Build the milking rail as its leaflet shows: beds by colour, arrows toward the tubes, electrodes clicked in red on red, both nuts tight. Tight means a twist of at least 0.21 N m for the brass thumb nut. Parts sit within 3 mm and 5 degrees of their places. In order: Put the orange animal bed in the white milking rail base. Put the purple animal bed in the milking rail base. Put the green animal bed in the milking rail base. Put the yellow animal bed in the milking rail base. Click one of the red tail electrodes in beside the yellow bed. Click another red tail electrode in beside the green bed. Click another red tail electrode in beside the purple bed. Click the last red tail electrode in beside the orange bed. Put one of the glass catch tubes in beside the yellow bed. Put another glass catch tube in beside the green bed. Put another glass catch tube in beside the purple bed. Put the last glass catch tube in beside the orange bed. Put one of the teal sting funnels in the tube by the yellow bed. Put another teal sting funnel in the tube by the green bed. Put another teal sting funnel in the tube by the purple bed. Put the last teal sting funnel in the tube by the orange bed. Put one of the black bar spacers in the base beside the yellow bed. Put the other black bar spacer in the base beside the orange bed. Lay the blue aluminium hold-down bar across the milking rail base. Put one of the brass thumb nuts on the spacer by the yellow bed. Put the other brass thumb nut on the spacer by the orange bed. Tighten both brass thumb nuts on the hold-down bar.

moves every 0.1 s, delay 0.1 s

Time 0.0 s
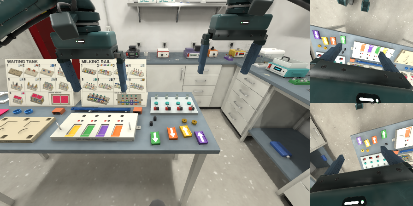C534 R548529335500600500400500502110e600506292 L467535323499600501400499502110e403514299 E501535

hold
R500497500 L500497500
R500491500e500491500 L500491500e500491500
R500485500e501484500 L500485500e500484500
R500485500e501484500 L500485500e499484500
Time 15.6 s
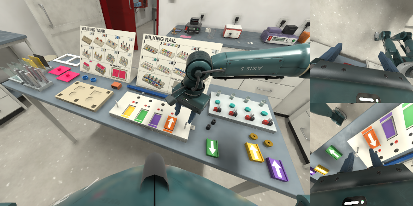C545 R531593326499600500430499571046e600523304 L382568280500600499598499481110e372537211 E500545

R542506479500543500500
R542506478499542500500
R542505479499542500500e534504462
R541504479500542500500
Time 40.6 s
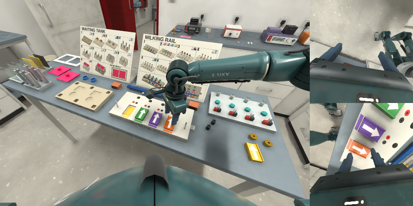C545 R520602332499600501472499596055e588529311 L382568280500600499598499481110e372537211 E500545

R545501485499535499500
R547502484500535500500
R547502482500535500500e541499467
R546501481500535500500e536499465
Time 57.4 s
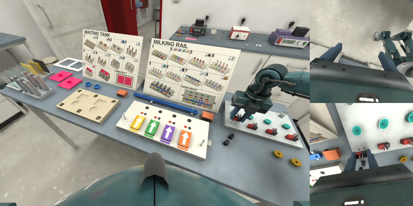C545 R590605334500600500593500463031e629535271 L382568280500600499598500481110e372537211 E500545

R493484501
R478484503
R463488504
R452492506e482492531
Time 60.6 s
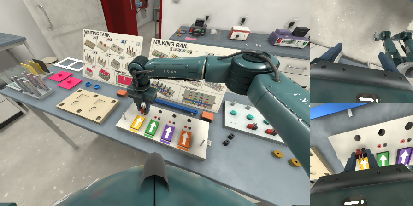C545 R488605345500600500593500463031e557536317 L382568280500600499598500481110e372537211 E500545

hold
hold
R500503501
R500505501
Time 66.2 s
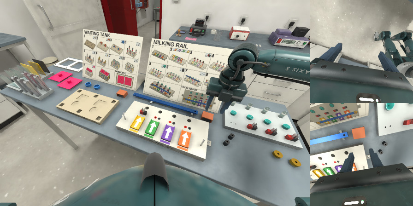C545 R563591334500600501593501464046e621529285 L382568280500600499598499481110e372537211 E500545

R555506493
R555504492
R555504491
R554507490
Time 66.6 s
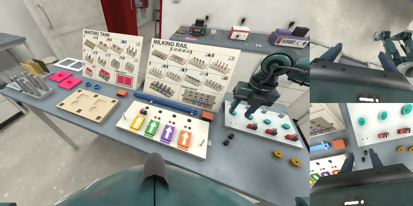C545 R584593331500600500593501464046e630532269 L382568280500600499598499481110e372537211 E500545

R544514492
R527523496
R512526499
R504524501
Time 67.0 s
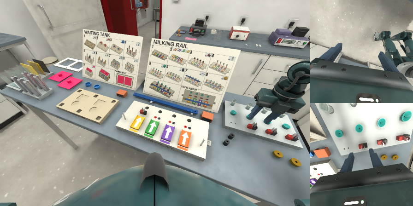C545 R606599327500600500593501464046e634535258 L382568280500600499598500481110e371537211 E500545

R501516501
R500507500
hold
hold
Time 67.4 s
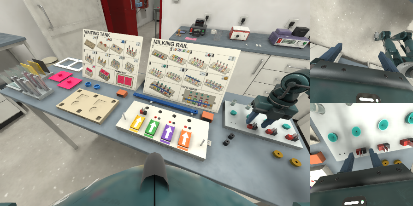C545 R607606327500600500593500464046e634537259 L382568280500600499598500481110e372537211 E500545

hold
hold
R499506500
R498512499
R499514499
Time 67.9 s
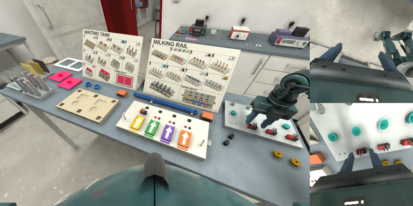C545 R607607327500600501593500463046e634537259 L382568280500600499598500481110e372537211 E500545

R500512499
R500508499
hold
hold
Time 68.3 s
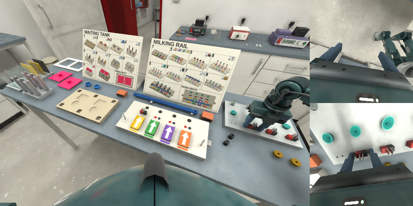C545 R606612327500600500593500463046e633538259 L382568280500600499598500481110e372537211 E500545

R500500500500500500478
hold
hold
hold
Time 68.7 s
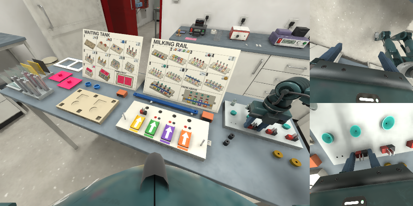C545 R606612327500600500593500463034e633538259 L382568280500600499598500481110e372537211 E500545

R500499500
R500494500
R501489500
R501486500500500500490
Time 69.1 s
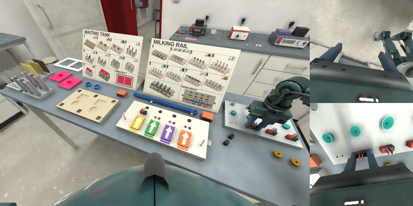C545 R606611327500600500593500463031e633537259 L382568280500600499598500481110e372537211 E500545

R500486501
R500491501
hold
hold
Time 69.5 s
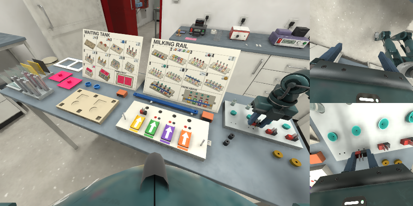C545 R607606327500600500593500463031e634537258 L382568280500600499598500481110e372537211 E500545

hold
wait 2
R498492499
R493483499
R479482501e497493507
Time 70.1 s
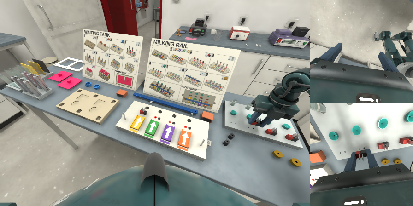C545 R606604327500600500593500463031e634537258 L382568280500600499598500481110e371537211 E500545

R464487504e494492518
R452493507
R447498507
R446499506
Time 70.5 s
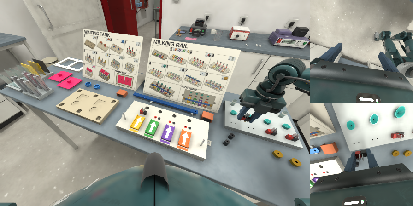C545 R590599329500600500593500463031e632534265 L382568280500600499598500481110e372537211 E500545

R446498506
R445498506
R445498507e474494539
R446497507e472492537
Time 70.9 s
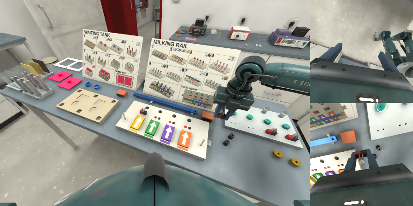C545 R566598331500600500593500463031e624533281 L382568280500600499598500481110e372537211 E500545

R447496507
R447498506
R447499506
R447498506
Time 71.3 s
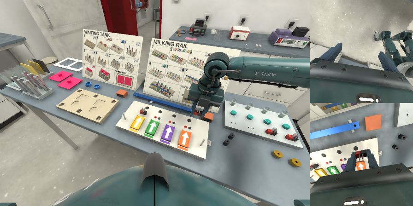C545 R546597334500600500593500463031e610531297 L382568280500600499598500481110e372537211 E500545

R447497507
R445497506
R445498504e454496521
R449500503
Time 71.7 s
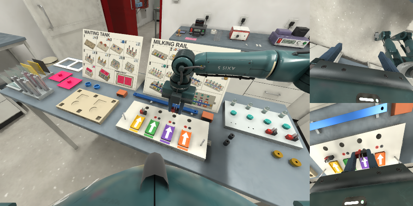C545 R519596337500600500593500463031e591531309 L382568280500600499598500481110e372537211 E500545

R457503503
R473513502
R489522502
R498521502
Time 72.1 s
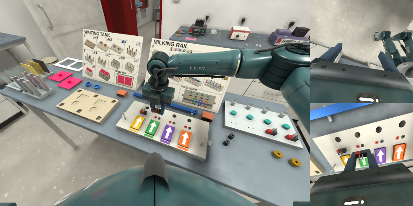C545 R504598338501600500593500463031e575531315 L382568280500600499598500481110e372537211 E500545

R501515501
R501507500
hold
R500500500
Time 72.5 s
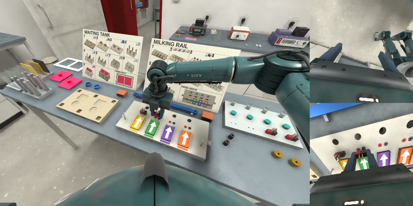C545 R504605338500600500593500463031e574535315 L382568280500600499598500481110e372537211 E500545

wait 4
R500500501
R500500502
hold
hold
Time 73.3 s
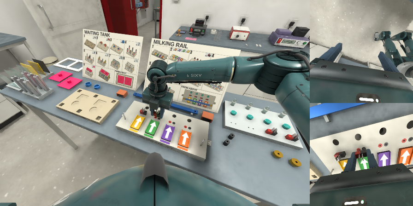C545 R504605339500600500593500463031e574535315 L382568280500600499598500481110e372537211 E500545

R500502500
R500504501
R500505501
R500504500
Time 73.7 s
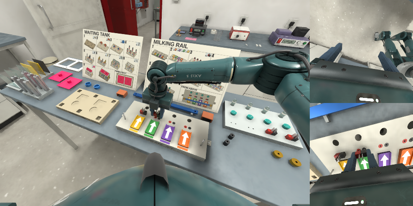C545 R504606339500600500593500463031e574535315 L382568280500600499598500481110e372537211 E500545

R500504500
R500503501
hold
hold
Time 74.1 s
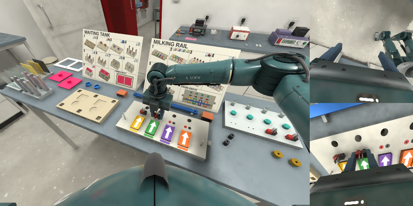C545 R504608339500600500593500463031e573536316 L382568280500600499598500481110e372537211 E500545

R500500501
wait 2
R500503500
R500505499
R500506499
R501506499
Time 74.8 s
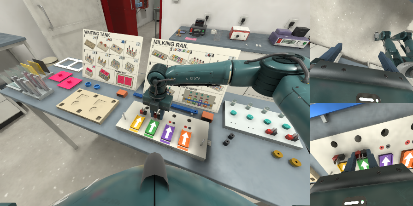C545 R504609339500600500593500463031e573537315 L382568280500600499598500481110e372537211 E500545

R500505499
hold
R500502499
R500500499
hold
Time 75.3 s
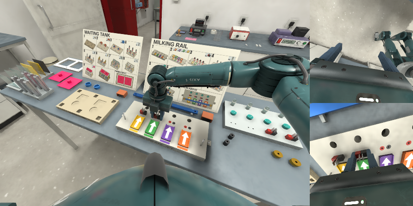C545 R504610339500600500593500463031e573537316 L382568280500600499598500481110e372537211 E500545

R501499499
hold
hold
hold
R500500499
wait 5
R500500499500500500515
R500500499500500500510
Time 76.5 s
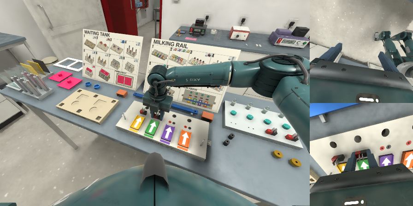C545 R504610339500600501593500463031e574537315 L382568280500600499598500481110e372537211 E500545

hold
hold
R501495500
R501486500
R502475501
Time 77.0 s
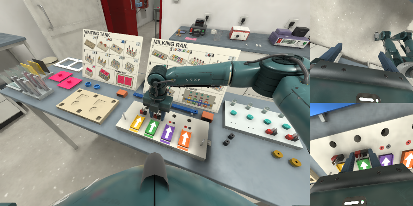C545 R504609338500600500593500463041e574537315 L382568280500600499598500481110e372537211 E500545

R504465501
R508460498
R514461496
R523466495500500500505
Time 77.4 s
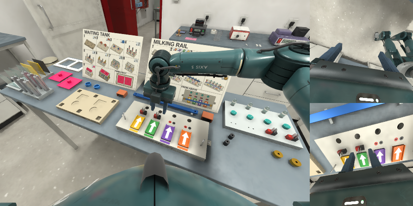C545 R506595338500600501593500463041e577530314 L382568280500600499598500481110e372537211 E500545

R533472493
R542479492
R549489492
R552498492
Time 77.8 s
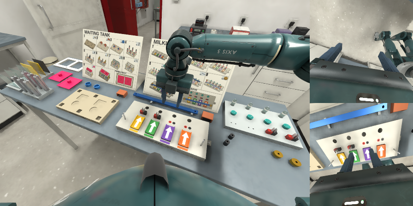C545 R519583336500600501593501463046e590524309 L382568280500600499598499481110e372537211 E500545

R553505492e542503473
R552508492e540503470
R553508494
R553507495
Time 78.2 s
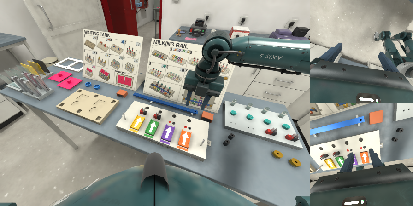C545 R539583332499600501593501464046e609526297 L382568280500600499598499481110e372537211 E500545

R554506493
R554505492
R553506492
R552506492
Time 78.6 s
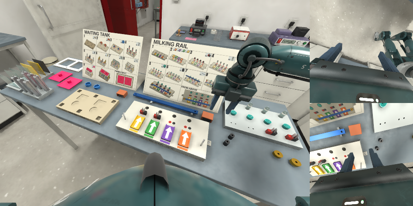C545 R565586329499600501593501464046e623529281 L382568280500600499598499481110e372537211 E500545

R552506492
R552507492
R552508492
R553509491
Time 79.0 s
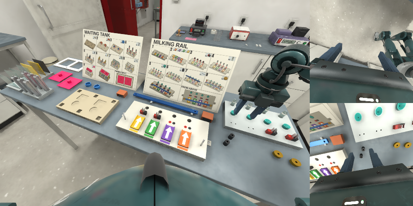C545 R588589326499600501593501464046e632533265 L382568280500600499598499481110e372537211 E500545

R555508492
R555507492
R552508493
R540514494
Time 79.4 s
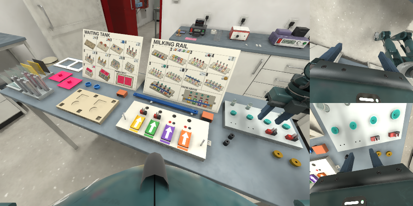C545 R608592323499600501593501464046e635536251 L382568280500600499598499481110e372537211 E500545

R524522496
R510526498
R502524499
R499517499
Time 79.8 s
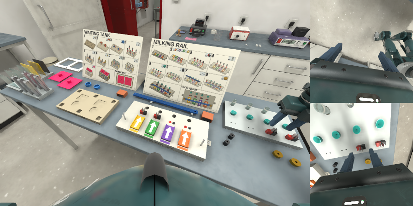C545 R623601320499600501593501463046e636537247 L382568280500600499598500481110e372537211 E500545

R499508500
hold
hold
hold
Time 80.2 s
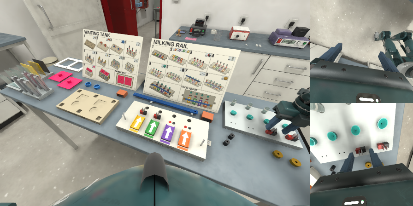C545 R623606320500600501593500463046e636537247 L382568280500600499598500481110e372537211 E500545

hold
R500506501
R500513502
R500517502
R500515502
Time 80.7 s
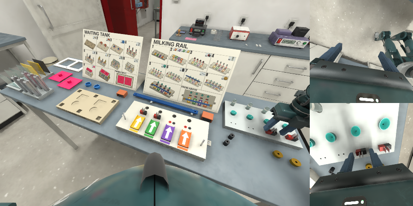C545 R623609321500600501593500464046e636538248 L382568280500600499598500481110e372537211 E500545

R500509501
hold
hold
R500500500500500500478
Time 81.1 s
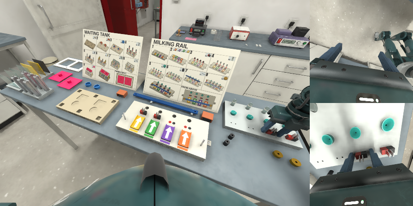C545 R623613321500600501593500463046e635538249 L382568280500600499598500481110e372537211 E500545

hold
hold
hold
R500499500
R500494500
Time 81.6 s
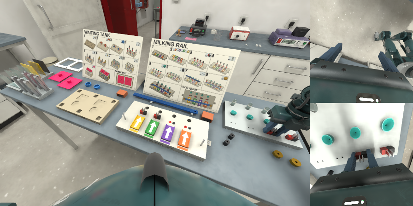C545 R623613321500600501593500463031e635538249 L382568280500600499598500481110e372537211 E500545

R500488500500500500490
R500485500
R501486500
R501492500
